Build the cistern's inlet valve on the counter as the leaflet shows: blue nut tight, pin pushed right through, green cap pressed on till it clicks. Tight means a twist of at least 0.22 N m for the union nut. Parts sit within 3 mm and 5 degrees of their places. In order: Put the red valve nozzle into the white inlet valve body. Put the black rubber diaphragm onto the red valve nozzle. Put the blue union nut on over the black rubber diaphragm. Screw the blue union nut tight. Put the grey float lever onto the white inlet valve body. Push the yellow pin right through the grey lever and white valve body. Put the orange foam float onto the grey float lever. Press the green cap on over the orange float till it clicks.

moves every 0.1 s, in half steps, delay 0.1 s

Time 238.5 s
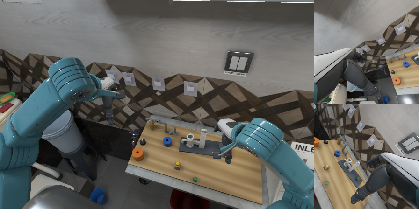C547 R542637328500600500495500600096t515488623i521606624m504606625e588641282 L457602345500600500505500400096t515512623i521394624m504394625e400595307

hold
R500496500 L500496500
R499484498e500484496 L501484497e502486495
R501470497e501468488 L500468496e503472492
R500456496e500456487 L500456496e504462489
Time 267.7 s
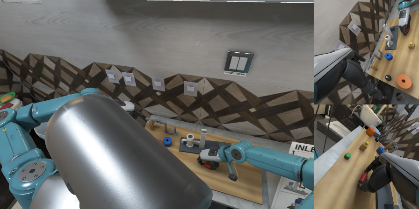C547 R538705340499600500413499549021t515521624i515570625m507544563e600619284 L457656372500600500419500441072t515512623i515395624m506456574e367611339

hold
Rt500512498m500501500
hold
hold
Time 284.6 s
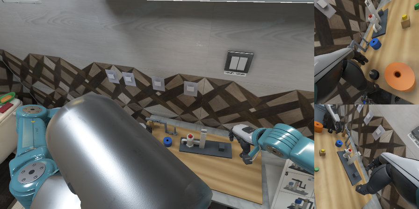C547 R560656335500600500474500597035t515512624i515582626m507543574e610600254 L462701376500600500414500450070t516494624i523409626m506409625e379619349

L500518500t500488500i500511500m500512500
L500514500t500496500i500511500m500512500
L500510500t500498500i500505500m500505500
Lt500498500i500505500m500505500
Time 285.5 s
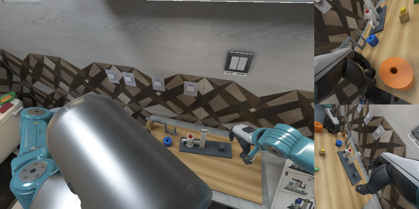C547 R560656335500600500474500597035t515512624i515582626m507543574e610600254 L462705376500600500414500450037t515480624i523428626m506428625e380621349

Lt500496500i500506500m500505500
Lt500496500i500506500m500505500
Lt500496500i500506500m500505500
Lt500500499i500502500m500505500
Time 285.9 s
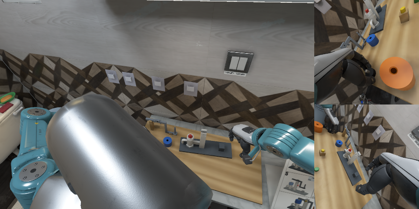C547 R560656335500600500474500597035t515512624i515582626m507543574e610600254 L462705376500600501414500450026t515476625i524434626m506434625e380621349

L501492498t500499500i500503499m500501500
L501474498500498500500t501492499i500505499m500502499
L518456497500496500500t501485497i499507498m500504498
L551446494500490500500t502481495i499509497m500506497e524486518
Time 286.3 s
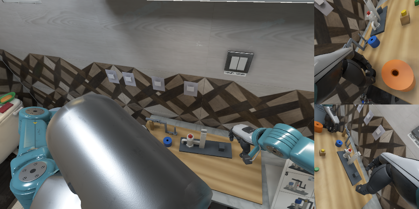C547 R560656335500600500474500597035t515512624i515582626m507543574e610600254 L464700375500600501414500448024t515475625i524436626m506436625e379619349

L579444492499484502500t501483495e552494532
L596452488499480502500i498510497m499508497e573504538
L601458485500480500500e585508537
L601460485501480498500t502484496e591508532
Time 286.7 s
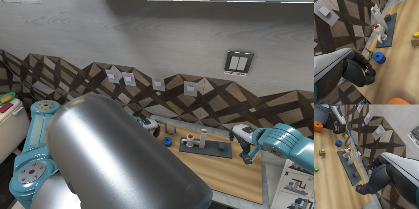C547 R560656335500600500474500597035t515512624i515582626m507543574e610600254 L483689373499600500422499437023t515474624i524436626m506436625e394619357

L600460487501480498500e598504528
L601458485500480500500e606502522
L601456485500478500500e609496516
L600456487500478500500e608490507
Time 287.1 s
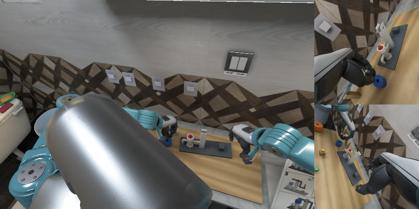C547 R560656335500600500474500597035t515512624i515582626m507543574e610600254 L504680371499600500433499426023t515474624i524436626m506436625e416619362

L594464487500480500500e605490499
L584480486500484500500e593496491
L563498492501488498500
L532516497
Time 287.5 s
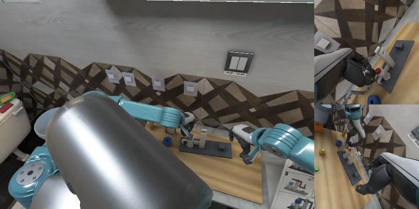C547 R560656335500600500474500597035t515512624i515582626m507543574e610600254 L522676368499600500443499418023t515474624i524436626m506436625e436618361

L510522498501498498500
L500514500
hold
hold
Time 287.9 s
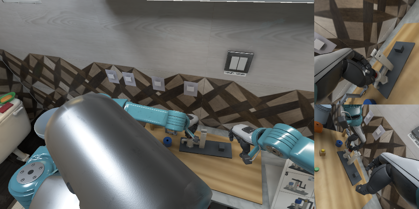C547 R560656335500600500474500597035t515512624i515582626m507543574e610600254 L523679368500600500443500418023t515474624i524436626m506436625e437620360

hold
L500502500
L500506500500500497500
L500508500
L500508500
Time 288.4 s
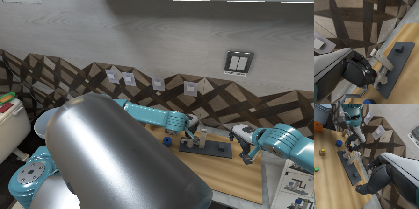C547 R560656335500600500474500597035t515512624i515582626m507543574e610600254 L523680368501600500443501418023t515474624i524436626m506436625e436621360

L500510500
L501510498
L500510500
L500508500t501483496m501506498
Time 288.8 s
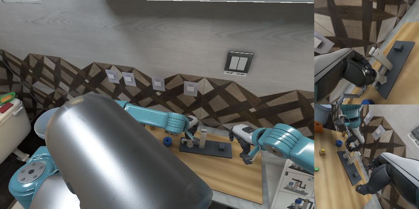C547 R560656335500600500474500597035t515512624i515582626m507543574e610600254 L523681368501600500443501418023t515474624i524436626m506436625e437622360

L500508500
L500508500
L500506500
L500504500
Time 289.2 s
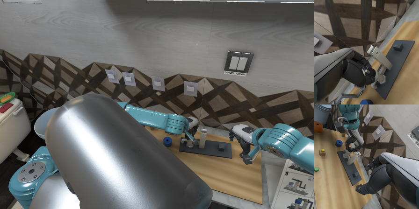C547 R560656335500600500474500597035t515512624i515582626m507543574e610600254 L523683368501600500443501418023t515474624i524436626m507436625e437623360

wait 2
Rt500499500i501501500
Rt500495501i502507501m499501510
Rt500487501i505514501m498507529
Rt500480499i506520499m499534546
Rt500481498i506514499m500555539
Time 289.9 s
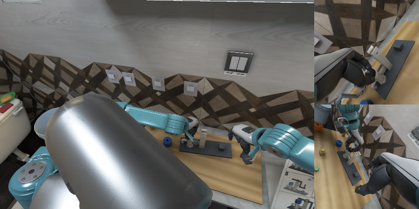C547 R560656335500600500474500597045t515506625i517589627m506544586e610600254 L523683368501600500443501418023t515474624i524436626m507436625e437623360

Ri505510498m501550521
Rm502533504
Rm501515499
hold
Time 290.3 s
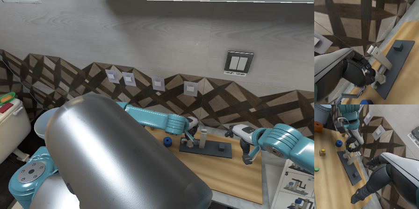C547 R560656335500600500474500597096t515488623i524605625m506602626e610600254 L523683368501600500443501418023t515474624i524436626m507436625e437623360

Rm500503500
Rt500509501i500496501m500495500 Lt501489497i499506498m499505498
Rt500515502i500490501m500488501 L500504500502500501500t500497500i500502500m500501500
R502500501499500502500t500516501i500488500m500487500 Lt500501500i500499500m500499500
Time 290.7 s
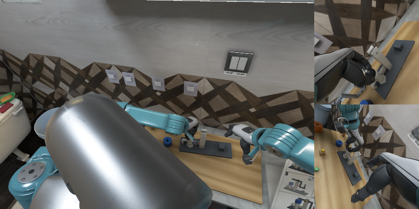C547 R560656335500600500474500597095t515493624i524602626m506603625e610600254 L523683368501600500443501418024t515475624i524436626m506436625e437623360

Rt500512500i500492499m500488500 Lt500501500i500498500m501498500
R500500500t500504500i500492499m500495500 Lt500501500i500498500m500498500
Rt500503500i500495500m500495500 Lt500502500i500497500m500497500
R495502503t500503500i500499500m500499500 L500500500t500506500i500492500m500492500
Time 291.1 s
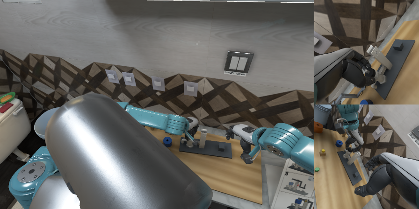C547 R560656335500600500474500597068t515506624i524588625m506590625e610600254 L523684368501600501443501418029t515477625i524433626m507433625e437624359

R482506511501496498500t500508500i500500501m500498500 L500496500t500509500i500489500m500490500
R465512522501492498500t500501500i500498500m500497500 L500490500t501506500
R439518537500488500500t500502500m500498500 L500472500t501502500
R421524548500484500500t500497500m500498500 L492454501m500498500e492472509
